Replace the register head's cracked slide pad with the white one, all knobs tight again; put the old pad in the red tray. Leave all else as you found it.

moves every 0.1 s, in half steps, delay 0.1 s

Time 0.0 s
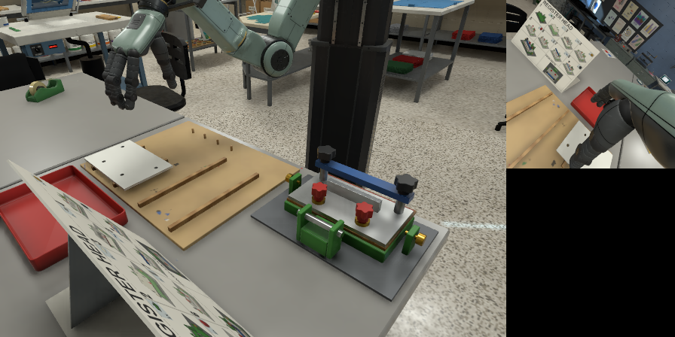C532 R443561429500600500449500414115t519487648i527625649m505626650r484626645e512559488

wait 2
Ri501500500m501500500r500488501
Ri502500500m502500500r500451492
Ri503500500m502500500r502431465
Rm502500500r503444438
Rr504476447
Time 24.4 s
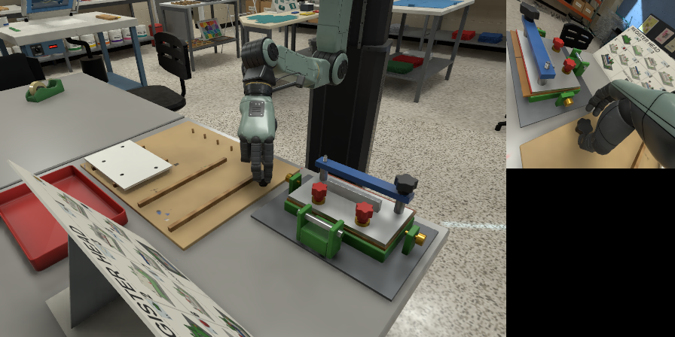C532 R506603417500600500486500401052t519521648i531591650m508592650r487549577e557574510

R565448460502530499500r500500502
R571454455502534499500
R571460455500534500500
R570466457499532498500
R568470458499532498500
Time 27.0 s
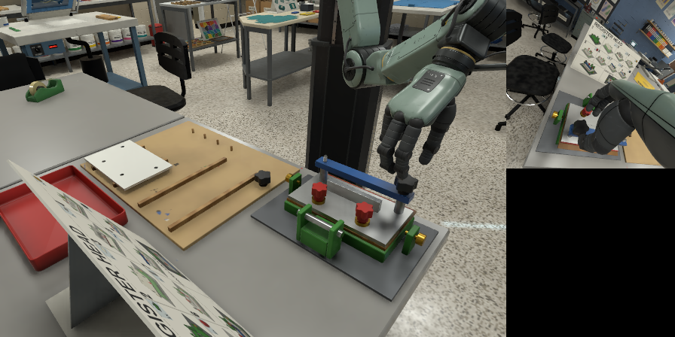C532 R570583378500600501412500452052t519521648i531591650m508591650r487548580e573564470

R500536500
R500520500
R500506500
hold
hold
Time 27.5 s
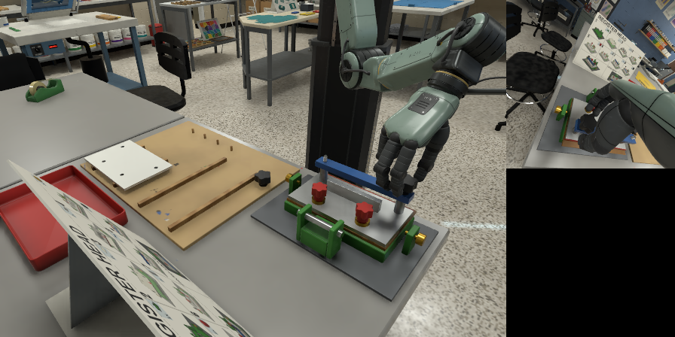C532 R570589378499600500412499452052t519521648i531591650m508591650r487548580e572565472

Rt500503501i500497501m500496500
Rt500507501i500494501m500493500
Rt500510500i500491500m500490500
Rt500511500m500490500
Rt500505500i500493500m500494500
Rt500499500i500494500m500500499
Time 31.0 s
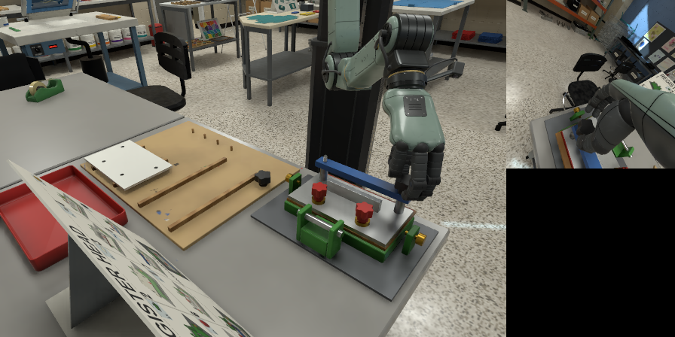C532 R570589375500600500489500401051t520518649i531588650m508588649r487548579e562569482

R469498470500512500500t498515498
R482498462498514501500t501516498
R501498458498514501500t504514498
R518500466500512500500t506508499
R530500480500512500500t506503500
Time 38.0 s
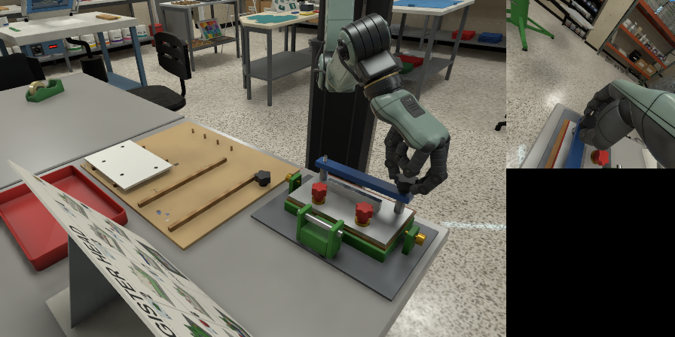C532 R571589378500600499567500426029t521531648i531578650m508580650r486551567e555567475

R499500498502448499500t500504499i500498499m500498499
Rt501500500i500501500m500501500
Rt500501500
Rt499500500i500501500m500501500
R499502498500500500500t499500500i500501500m500501500
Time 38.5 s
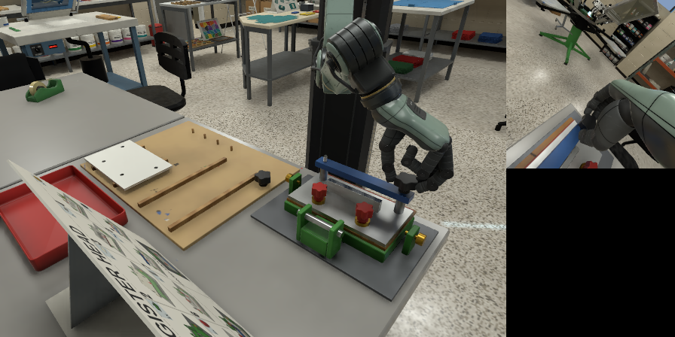C532 R571588378500600500590500457032t521529649i531579650m508581650r486552567e553562466

R499502498500504500500t500498500i500503500m500503500
R500500500500532500500t499494500i500509500m500506500r500499503
R501500502500566500500t499489500i499513500m500509500r501499506
R501500504500580500500t499493500i500509500r501499506
R501498502500580500500t499498500i500503500r500499507
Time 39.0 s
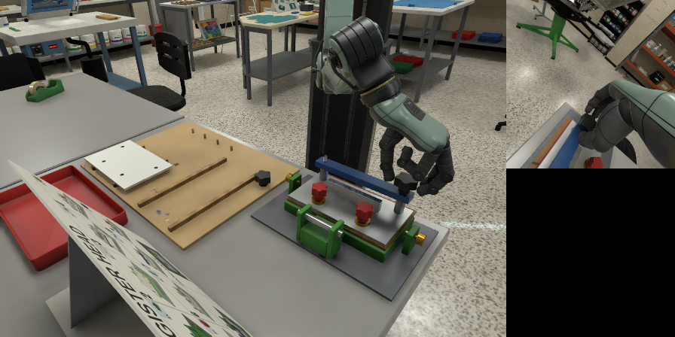C532 R570589377500600500577500436047t520522649i531589650m508588650r486550570e554565472

R500500500498578501500r500499506
R502502499498576501500r500499505
R502502499500574500500
R501500502500574500500
R501498502499574503500
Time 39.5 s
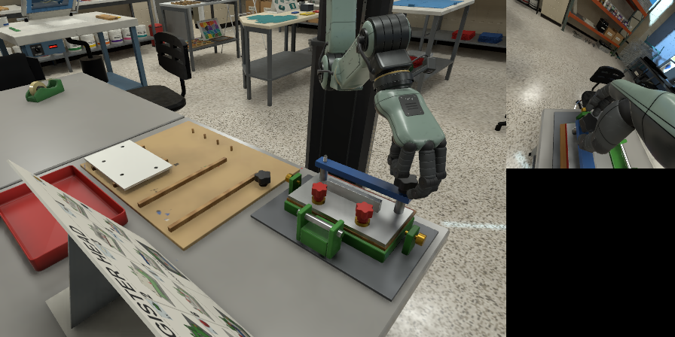C532 R570589378501600500513500401052t519520649i531592650m508591650r487549579e560570484

R500500500499572503500
R502500499499574503500
R502502499501576502500
R502500499500578500500
R500500500501582502500
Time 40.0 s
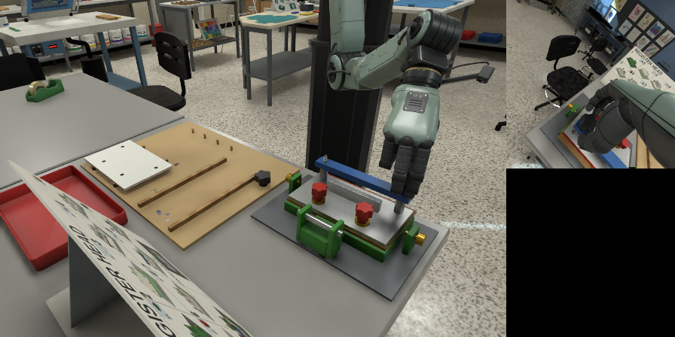C532 R570589378500600500445500416052t519520649i531592650m508591650r487549579e567569481

R500500500501582502500
R502498499501556502500
hold
hold
hold
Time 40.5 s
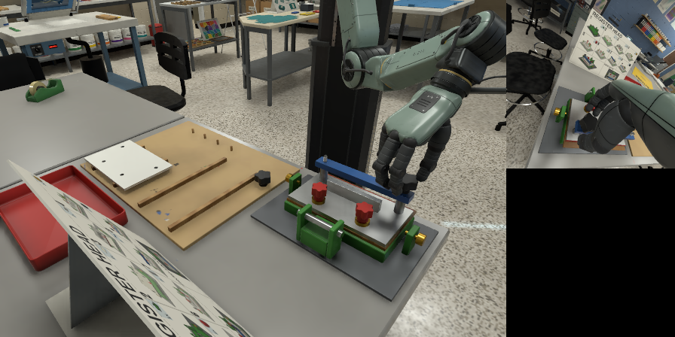C532 R571589377500600500409500458052t519520649i531592650m508591650r487549579e573564470

Rt500501500i500499500m500499500
Rt500505500i500495500m500496500
Rt500508500i500492500m500492500
Rt500510500i500490500m500490500
Rt500511500i500490500m500490500
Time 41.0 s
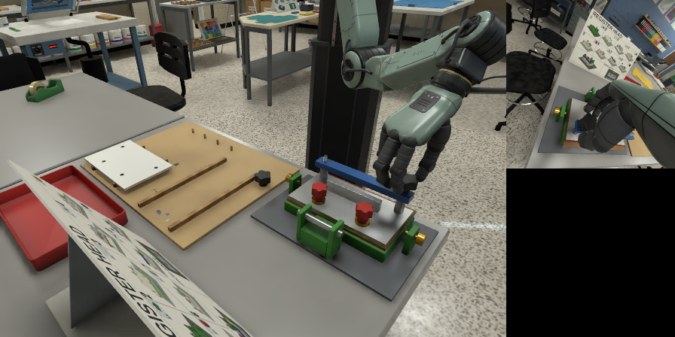C532 R571589377500600500409500458043t520525649i531587650m508587650r487549579e573564470

R498500501500494500500t500503499i500498499m500499499
R500500500500466500500t500507498i499498499m500498498r500500497
R500500500500434500500t501513496i499496498m500495497
R498500501500420500500t501513497i499495499m500494498r500500496
R497500502499418498500t501513497i499494499m500493498r500500497
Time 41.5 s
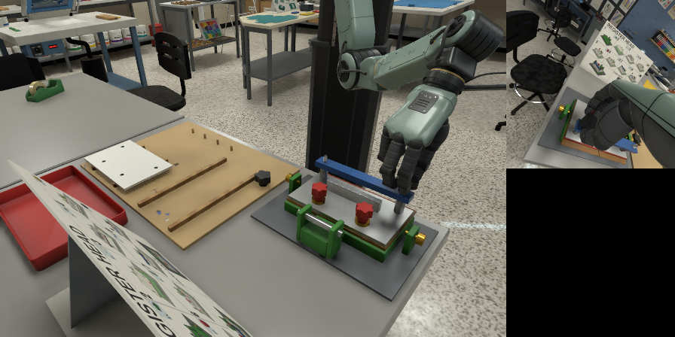C532 R571589377499600501423500436031t519531648i530581649m508582649r487549577e570567476

R498500501499422498500r500500497
R497500499497426499500m500492498r500500497
R497500499497426499500r500501497
R498498501499426498500m500493498r500501497
R497500499499428498500
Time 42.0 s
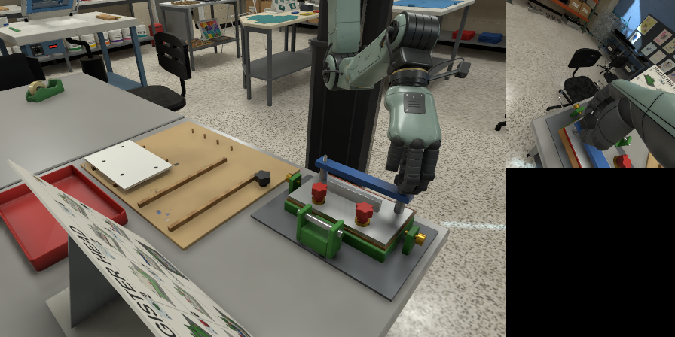C532 R571589378499600500494500400030t520531648i530580650m508581649r487550571e561570485

R499500498499428498500r500501497
R499500498500426500500
R499500498500424500500
R499500498501422497500
R499500498501418497500
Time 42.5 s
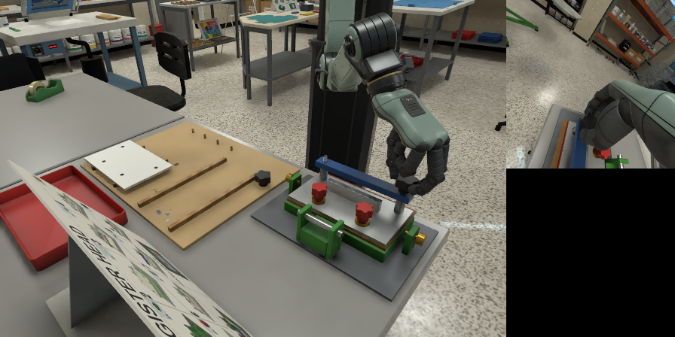C532 R571589378499600499561500421030t520531648i530580650m508581649r487551568e555567475

R499498498502420499500
R501496497502448499500
R501492497
R500490500
R500488500500500500500
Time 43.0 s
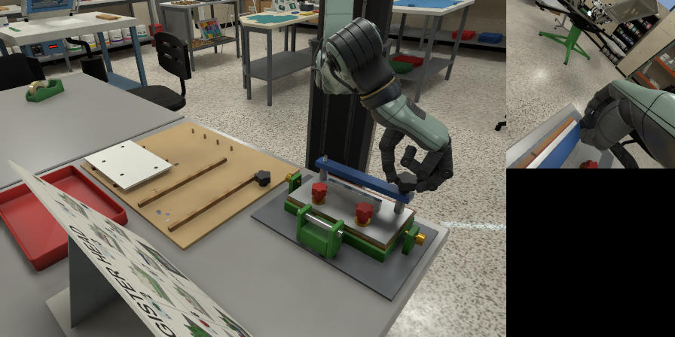C532 R570588378500600500590500457030t520531648i530580650m508581649r487551568e552562465

hold
R501498497
hold
hold
R498482501
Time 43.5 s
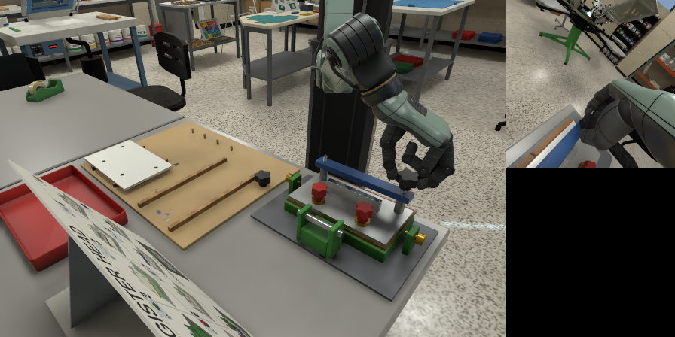C532 R570587378500600500590500457030t520531648i530580650m508581649r487551568e552562465

R492468506
R477470515500508500500
R460482526500518500500
R449494536500526500500
R444502539500532500500
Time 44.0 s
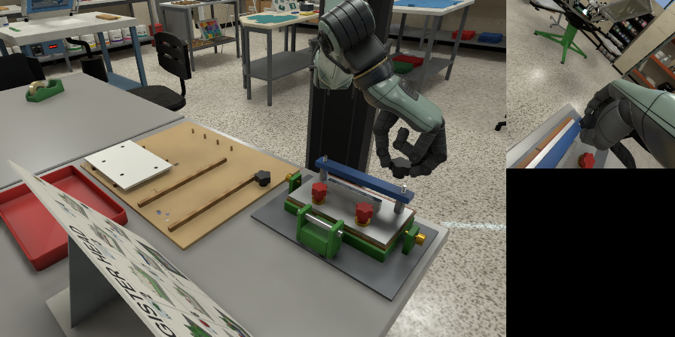C532 R566581381500600499587500451030t520531648i530580650m508581649r487551568e551563467

R443506537502534499500
R443510537502536499500
R443512537501536502500
R444512539501534502500
R444512539501536502500
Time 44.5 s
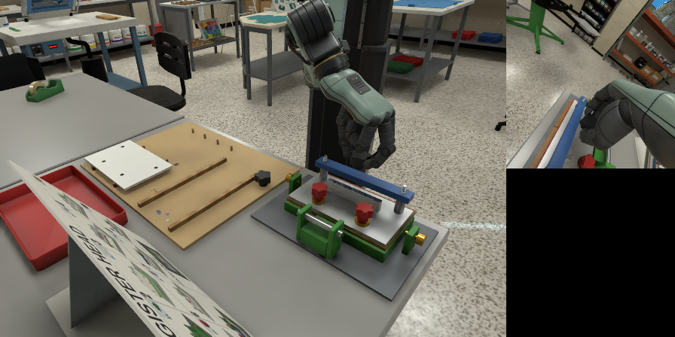C532 R548583392501600499564499423030t520531648i530580650m508581649r487551568e549569484

R445512536501536502500
R445514536501534502500
R443516537501534502500
R443516537500536500500
R443518537500536500500
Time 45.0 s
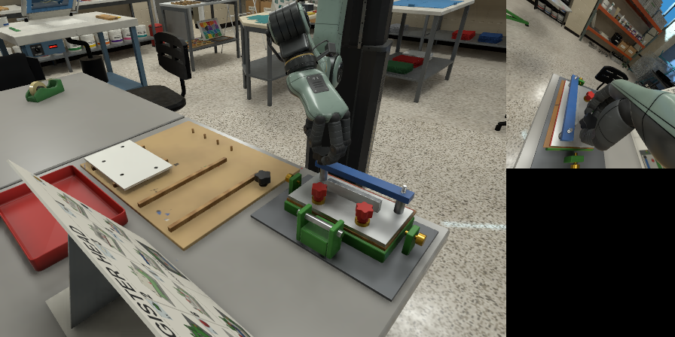C532 R534586402501600500537499407030t520531648i530580650m508581649r487551568e551572495

R444520539501536502500
R444522539501536502500
R445524536501534502500
R444524535501534502500
R443526537499536503500
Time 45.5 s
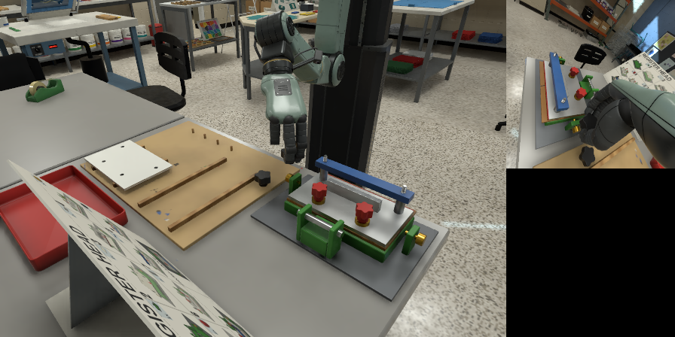C532 R518592412501600499504499400030t520531648i530580650m508581649r487551568e555574506

R443526537499536503500
R443526537501536502500t499513497i500495499m499493498r500501499
R443528537501532502500
R443534537501518502500
R445540536501506502500
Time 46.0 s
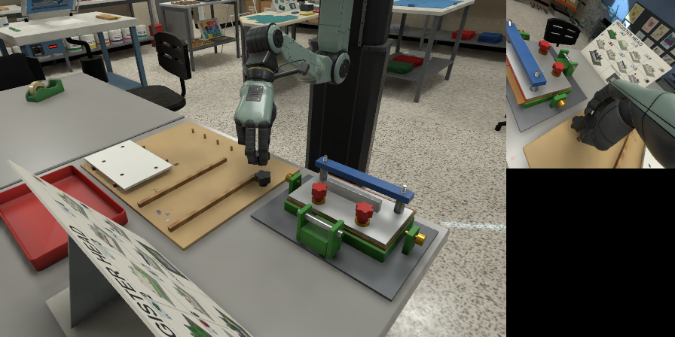C532 R502599423500600499470499405030t519531648i531579650m508581650r486552567e560574513

R457544529
R473542520
R487534509
R497524502
R500514500
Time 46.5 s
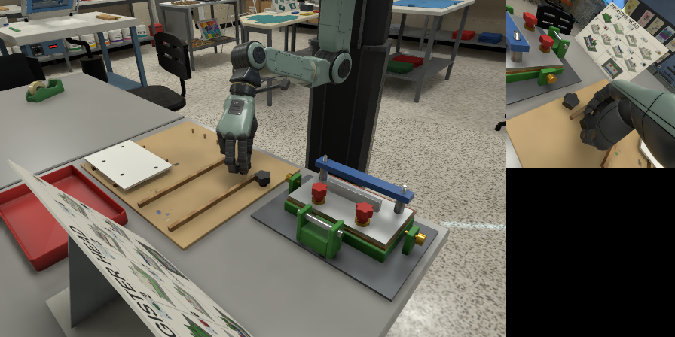C532 R492610429500600499468499405030t518531648i531579650m508581650r486552567e561574513

hold
hold
R499500498t502513497
hold
hold
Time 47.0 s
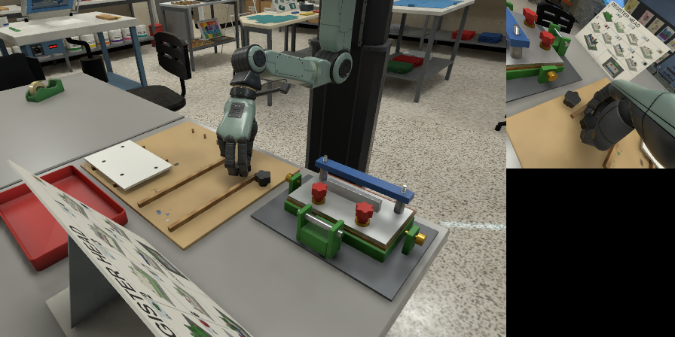C532 R492611429500600499468499405030t519531648i531579650m508581650r486552567e561574514

hold
R500500500
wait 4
R500502500t500507499i500498500m500496499
R500504500t500499500i500499500m500499500
R501504502i500501500m500501500
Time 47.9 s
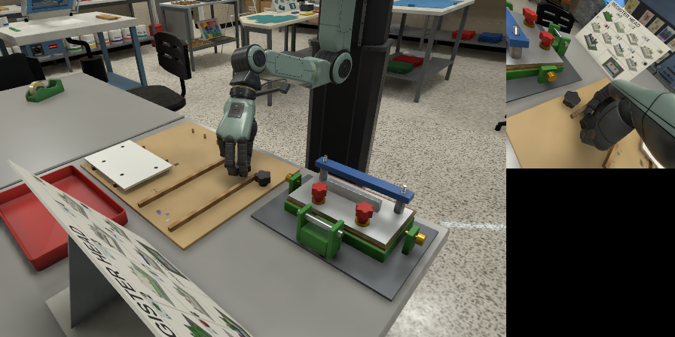C532 R492611429500600499468499405030t519531648i531579650m508581650r486552567e561574514

hold
Rt500500499i500502500m500501500
R500502500t500499500m500501500
Rt500495500i500505500m500505500r500500501
R500496500t500491501i500509500m500509500r500498506
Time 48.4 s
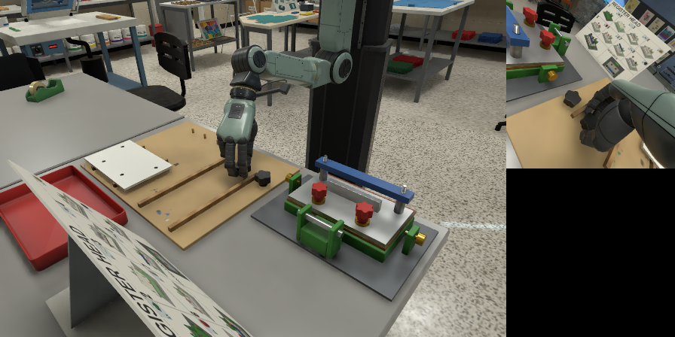C532 R492612429500600499468499405034t519529648i531581650m508583650r486552567e561574514

R500478500t500493501i500510500r500497508
R502462499t501500500i500505500m501500500r500498508
R510454493i500499500m500497500r500499506
R523452485500504500500t500503500m500497500
R546454472500510500500i500498500r500500502
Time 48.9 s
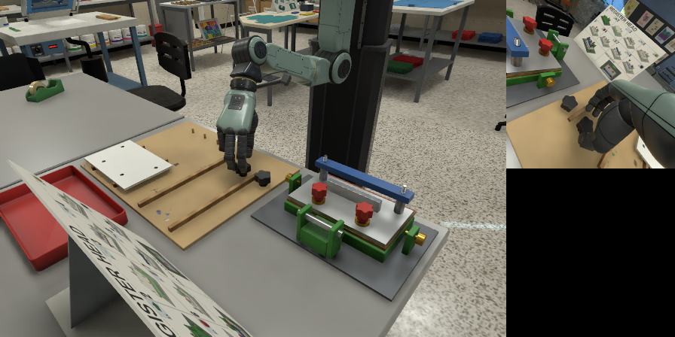C532 R493605429500600499468499405047t520523648i531590650m508589650r487549577e560574513

R566458461500514500500
R574464456498516501500r500500501
R576470455498516501500
R577472457497516499500
R576472455497518499500
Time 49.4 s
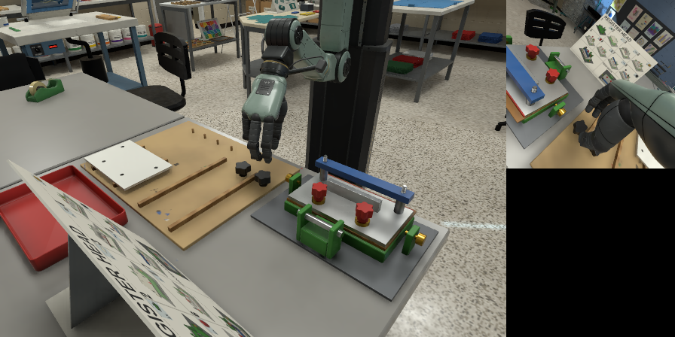C532 R510594419498600499455498410044t519525649i531588650m508588650r487548579e561574515

R576474455497518499500
R577476454497516499500
R579480453497516499500
R581486452497518499500
R583490452498518501500
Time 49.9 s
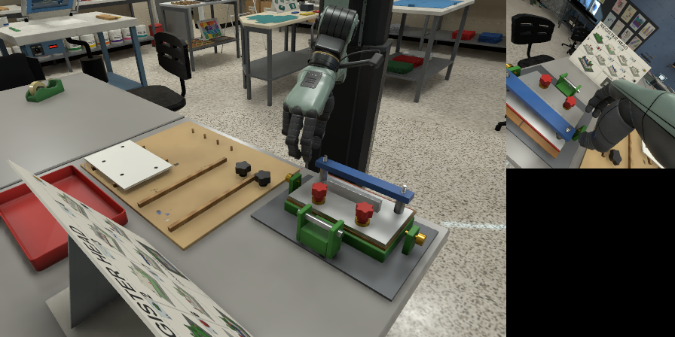C532 R534587405497600497439495421044t519525649i531588650m508588650r487548580e559574506

R578496455498514501500
R569498459499510498500
R555500466
R541502475
R523502487
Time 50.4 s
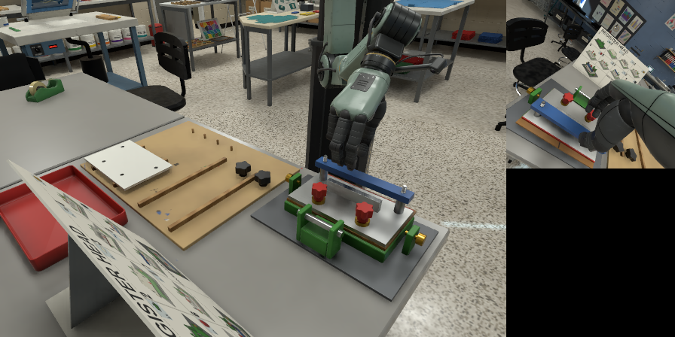C532 R551586395495600496431494428044t519525649i531588650m508588650r487548580e562573496

R507500496500500500500
hold
hold
hold
R500516500499500498500
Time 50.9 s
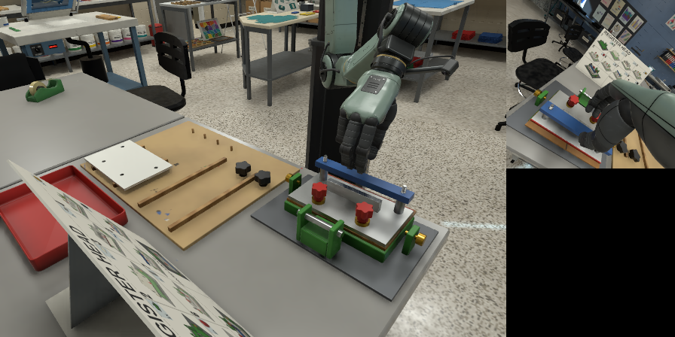C532 R554586393496600496431494428044t519525649i531588650m508588650r487548580e563572494

R499530498
R498536501
R498536501
R500532500
R500524500t500502500i500499500m500498500
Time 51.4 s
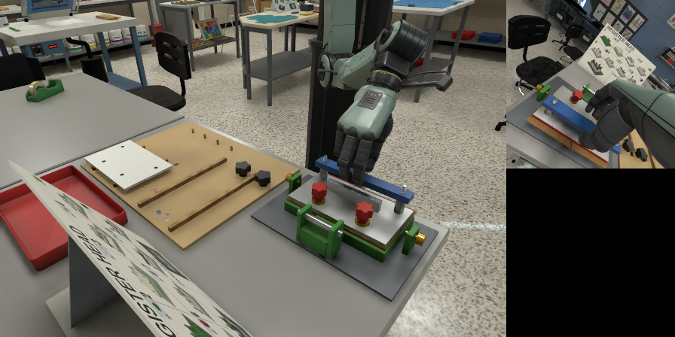C532 R554594393496600496431495428044t519525649i531588650m508588650r487548580e562573498

R500510500499500498500t500505500i500495500m500495500
Rt500508500i500492500m500492500
Rt500510500i500490500m500490500
Rt500511500i500490500m500490500
Rt500504500i500495500m500495500
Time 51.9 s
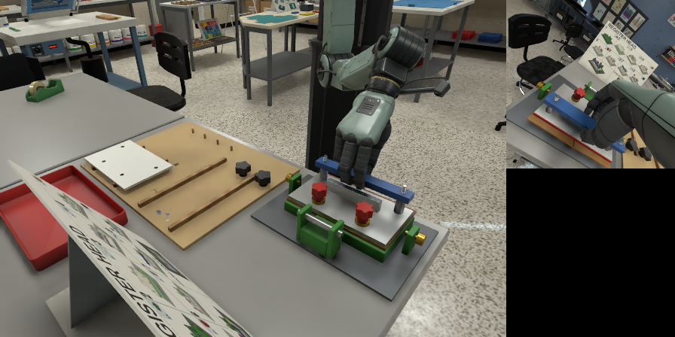C532 R554596393497600496431495428025t519534649i531578650m508578650r487548580e562573499

Rt500501499i499500500m500499499
R500502500t501512496i499495498m500494497r500500498
Rt502523492i498490496m500489495r500500496
Rt503530489i498486495m499486494
Rm499486494r500500496
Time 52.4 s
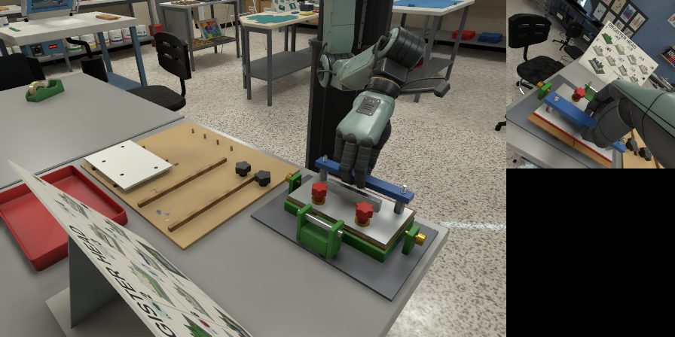C532 R554597393497600496431495428021t519536648i530576649m509576649r487549577e562573499

R500496500r500500497
R500484500r500500497
R500470500t503528490r500501497
R500456500
R497446499r500501497
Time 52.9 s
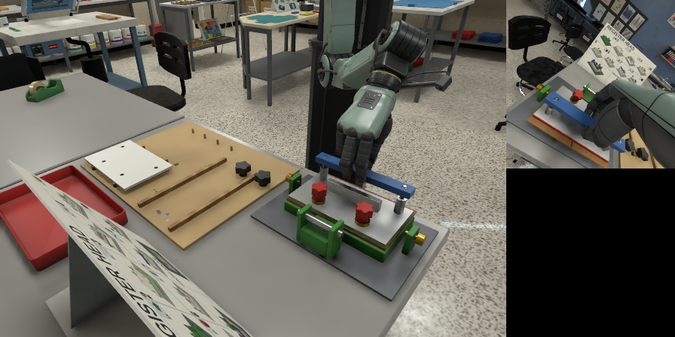C532 R554592393497600495431495428020t519537648i530576649m508576649r487549571e562573498

R482454505
R464472511r500501497
R441490520
R423504525
R409516529
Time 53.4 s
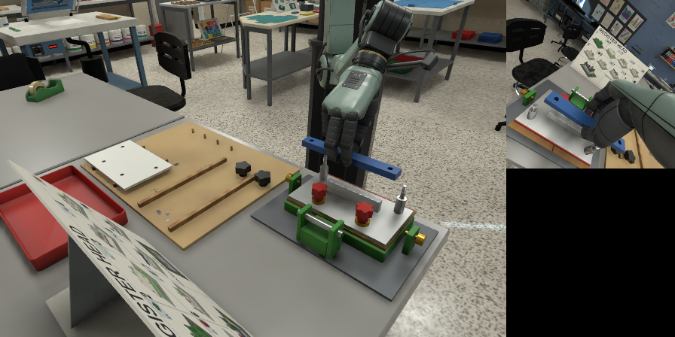C532 R544585396497600496431495428020t519537648i530576649m508576649r487551568e561573496

R403520531
R399524533
R398524531
R399526533
R399526533
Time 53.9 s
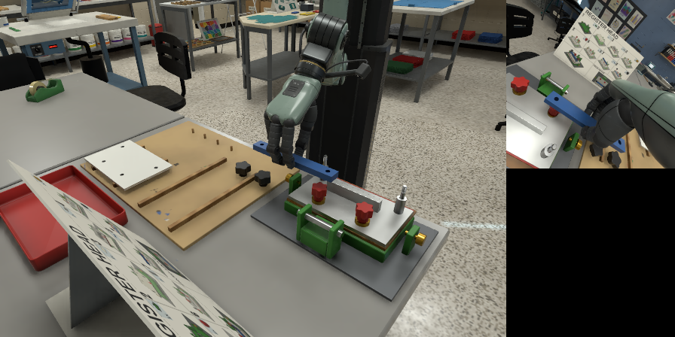C532 R514592405498600496431496428020t519537648i530576649m508576649r487551567e557574506

R401526532498498501500
R401528532
R398530531
R402530529
R411532528
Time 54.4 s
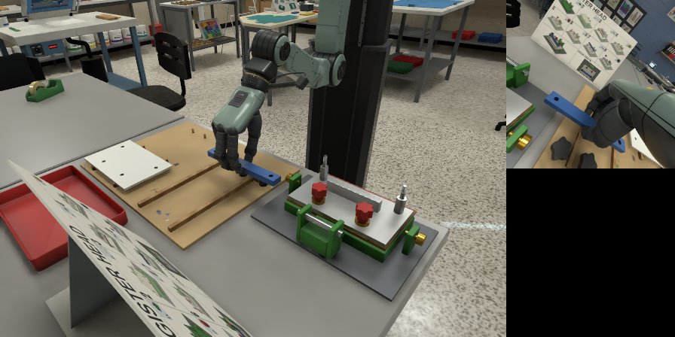C532 R486600413499600495432495427020t519537648i530576649m508576649r487551567e554574505

R423534525
R443538519
R462540511
R482534505
R496524501
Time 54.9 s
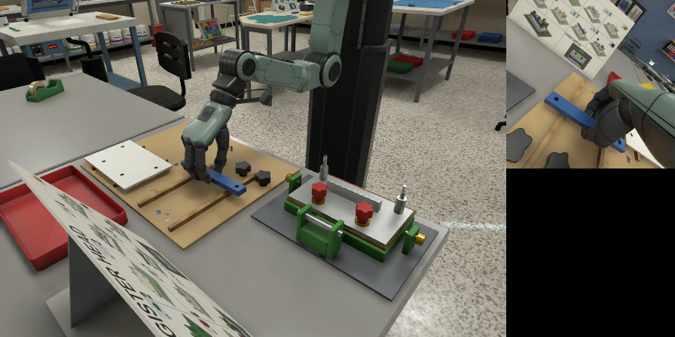C532 R472610418498600495432495427020t519537648i530576649m508576649r487551567e551573504

R503512501
R503504501
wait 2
R500502500t501514496i499493498m499492497
Rt501500500i500499500m500499500
Rt500499500i500501500m500501500
hold
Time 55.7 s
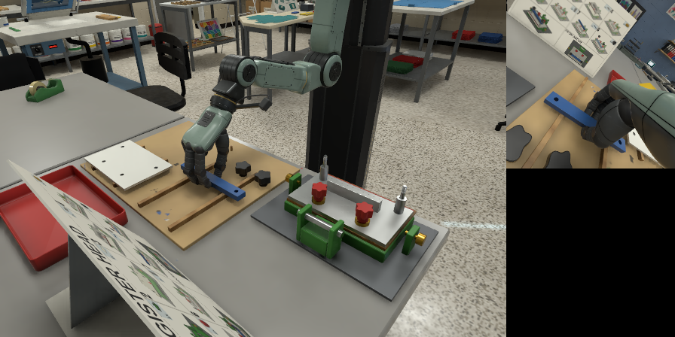C532 R472612418498600495432495427022t519535648i530576650m508576650r487551567e551573504

Rt500500499i500501500m500501500
Rt500499500i500501500m500501500
Rt500495500i500505500m500505500r500500501
R500498500t500491501i500510500m500509500r500498506
R500480500t500492500m500509500r500499506
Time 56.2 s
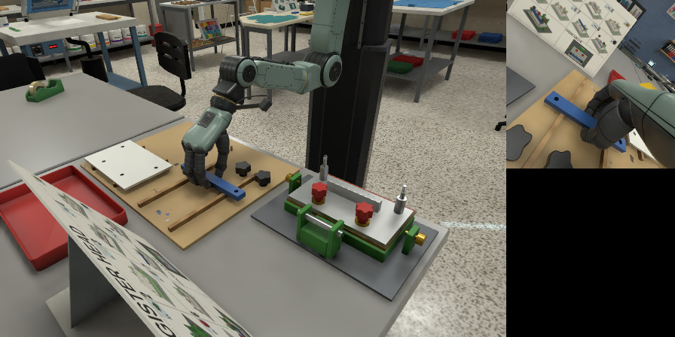C532 R472612418498600495432495427031t519531648i530581650m508581650r487550568e551573505

R502462499t500502500i500498500m500498500r500499510
R511456498t501511499m500494499r500499506
R524456496t500502500i500501500m500499500r500499505
R548460492t500500501i500500501m500499500
R572466489500502500500t500501500i500498500m500499500r500500501
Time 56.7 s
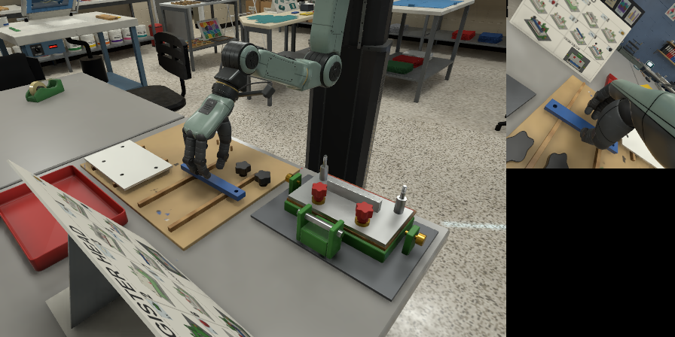C532 R475603417497600495432494427030t520533648i530583650m508582649r487548579e551573504

R587472486500504500500t501514497i499491498m500493498r500501497
R594476486t500501500i500498500m500500501r500501500
R595476485500502500500t500495501m500501501r500500501
R597478484500504500500
R597480484m500501500
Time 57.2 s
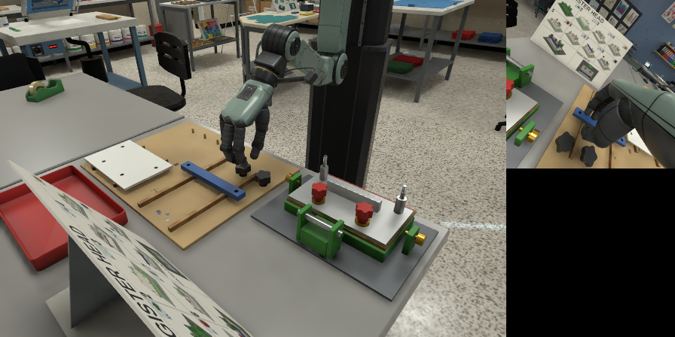C532 R501594414496600495430493429028t520533649i530580650m508581650r487549580e559574511

R595480485502502499500
R595478485502502499500
R594480486500502500500
R585482487499502498500
R572484489
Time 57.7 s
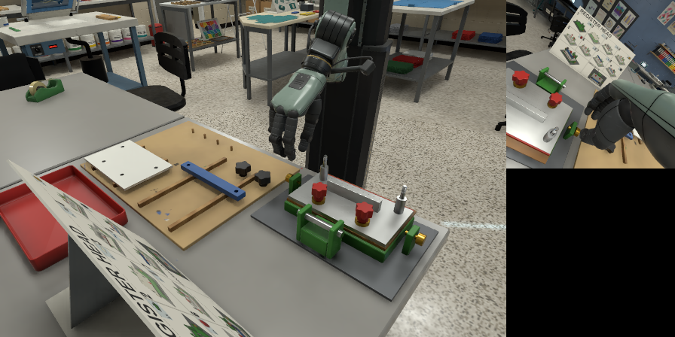C532 R527588410494600495428492431031t520531649i530581650m508581650r487548580e560574512

R556488490
R542492491
R524494493
hold
hold
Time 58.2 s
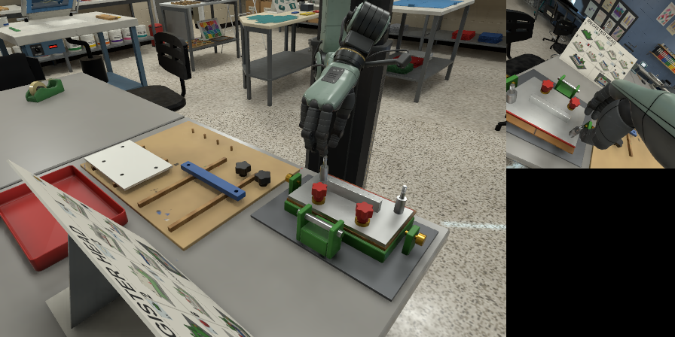C532 R539586408495600494427492432031t520531649i530581650m508581650r487548580e560574510

hold
hold
R501526502
R501550502503500501500
R501562502
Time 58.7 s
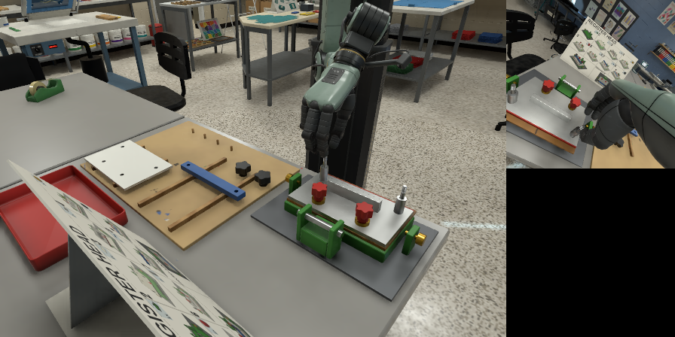C532 R539588408495600495427493432031t520531649i530581650m508581650r487548580e560574511

R500564500
R500552500
R500536500t500502500i500497500m500498500
R501518502t500506500i500494500m500495500
Ri500494500m500495500
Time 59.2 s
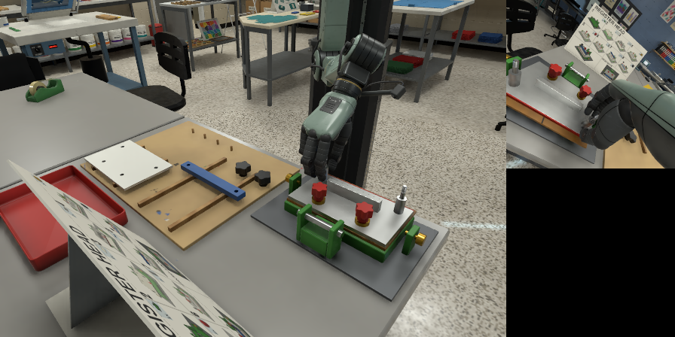C532 R539603408495600496427494431030t520532649i530580650m508581650r487548580e560574516

R500500500t500505500i500494500m500495500
Rt500504500i500494500m500495500
Rt499504500i500494500m500495500
Rt499504500i500493500m500494500
Rt499500500i500498500m500494500
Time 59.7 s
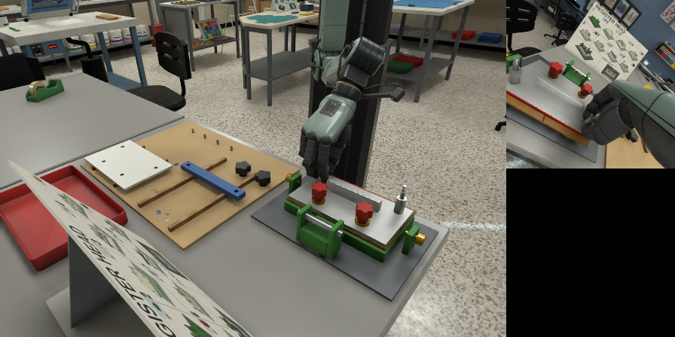C532 R539603408495600496427494431013t520540649i531570651m508572650r487548580e560574517

Rt500503499i500497499m500499499
Rt501509497i499495497m500497497r500500498
Rt502515496i498492497m499495497r500500496
R500496500t501511497i499494498
R500478500r500500496
